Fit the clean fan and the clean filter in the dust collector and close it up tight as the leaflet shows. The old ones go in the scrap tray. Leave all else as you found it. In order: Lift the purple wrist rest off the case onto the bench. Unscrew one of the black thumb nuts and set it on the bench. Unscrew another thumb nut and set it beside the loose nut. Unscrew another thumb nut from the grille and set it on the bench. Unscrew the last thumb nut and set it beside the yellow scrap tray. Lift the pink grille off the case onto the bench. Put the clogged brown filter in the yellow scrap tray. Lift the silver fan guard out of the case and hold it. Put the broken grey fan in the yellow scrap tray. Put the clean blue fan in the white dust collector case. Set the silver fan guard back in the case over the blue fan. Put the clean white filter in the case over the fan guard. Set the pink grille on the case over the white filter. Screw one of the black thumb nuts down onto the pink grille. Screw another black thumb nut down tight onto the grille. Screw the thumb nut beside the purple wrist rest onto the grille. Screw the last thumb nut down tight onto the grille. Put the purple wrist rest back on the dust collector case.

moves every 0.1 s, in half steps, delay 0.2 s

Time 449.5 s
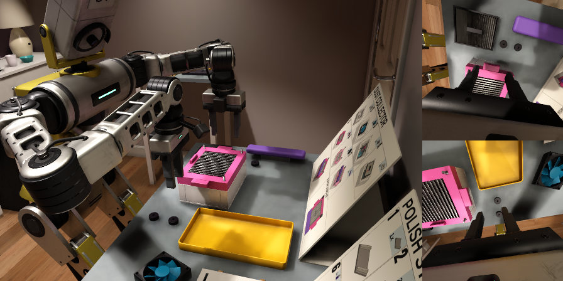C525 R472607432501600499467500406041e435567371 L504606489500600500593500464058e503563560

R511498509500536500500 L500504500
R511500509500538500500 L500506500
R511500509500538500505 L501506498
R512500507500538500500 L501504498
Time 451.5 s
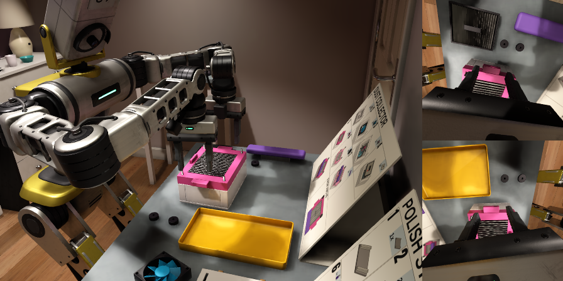C525 R484605440499600499402499520058e445563380 L503611488500600500593500464058e503565560

R504526505501514498500
R502530501500506500500
R501526498 L500502500
R500514500
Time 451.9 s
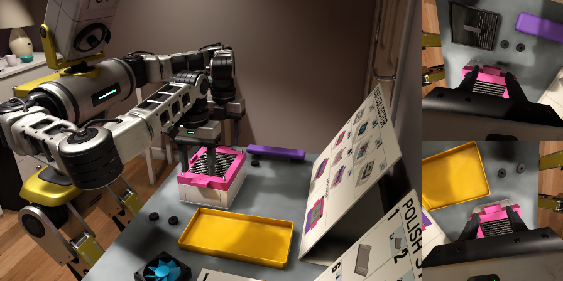C525 R485609441500600500407500536058e446564381 L503612489500600500593500464058e503565560

R500504500
hold
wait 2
R500504500 L500502500
R500508500500500500503 L500506500500500500503
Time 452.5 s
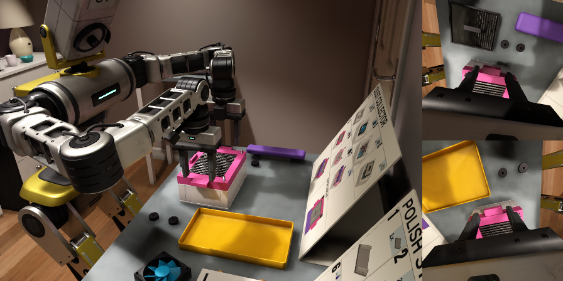C525 R485612441500600500407500536058e446566381 L503612489500600500593500464058e503566560

R500510500 L498510499
R500510500500500500496 L499512497500500500496
R499512502 L499512497
R501512503500500500496 L501510498500500500497
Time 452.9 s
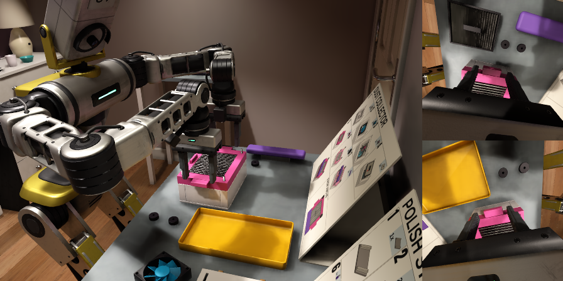C525 R485614441500600500407500536059e446566381 L503614488500600500593500464061e503566560

R502510501 L500510500500500500495
R502510501 L500512500
R500512500 L500512500
R500512500 L500512500
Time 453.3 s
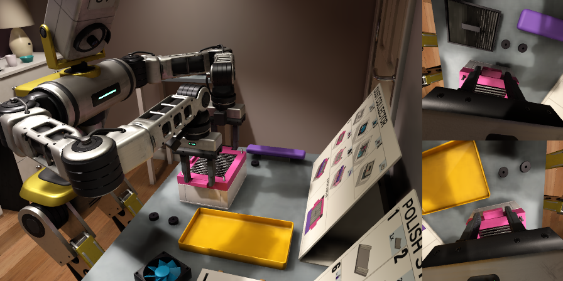C525 R485616442500600500407500536053e446568381 L503616488500600500593500464052e503567560

R500512500 L499512502
R499512502500500500503 L499510502
R499510502 L498508499
R500506500500500500496
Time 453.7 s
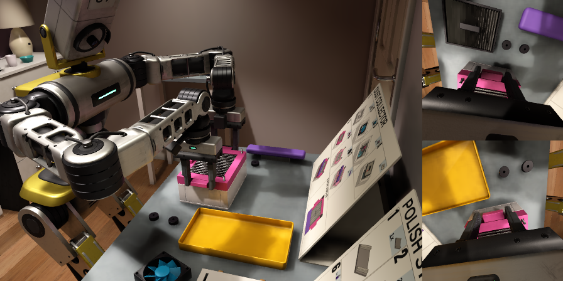C525 R485618442500600500407500536053e446569381 L503618488500600500593500464052e503568560

R500502500
hold
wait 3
R500500500500500500493 L500500500500498500493
hold
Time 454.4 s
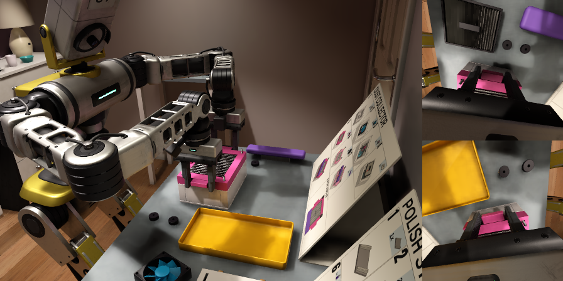C525 R485620442500600500407500536052e446570381 L503619488500600500593500464052e503569560

R500500500500500500493 L500500500500500500493
hold
R500500500500500500493
hold
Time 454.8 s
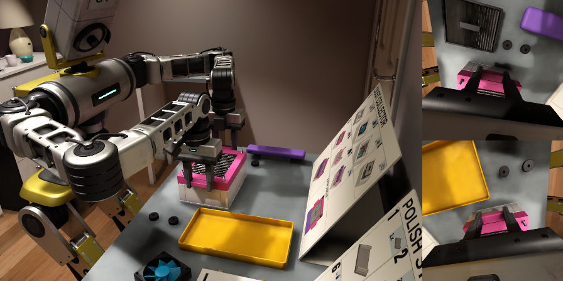C525 R485620442500600500407500536044e446570381 L503619488500600500594500465044e503569560

L500500500500500500493
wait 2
R500498500
R500494500 L501498503
R500492500 L501494503
R501490498 L501490503
R499488497 L500488500
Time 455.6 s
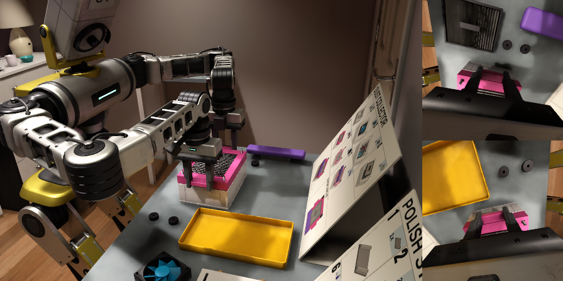C525 R485619442499600499407500536043e446569381 L503619488500600500594500465043e503569560

R499486497 L500488500
R498486499 L501488503
R498488499 L501488503
R499488497 L501488503
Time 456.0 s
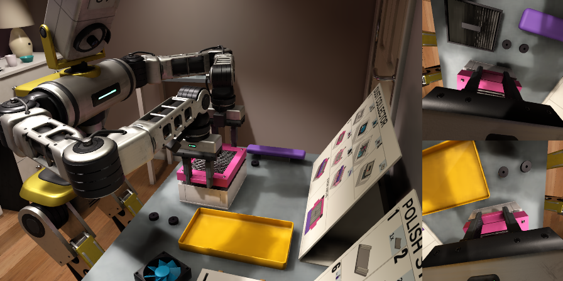C525 R485617442500600499407500536043e447568381 L503616488500600500594500465043e503568560

R499488497 L502488501
R499488497 L501488503
R499490497 L501488503
R499490497 L501490503
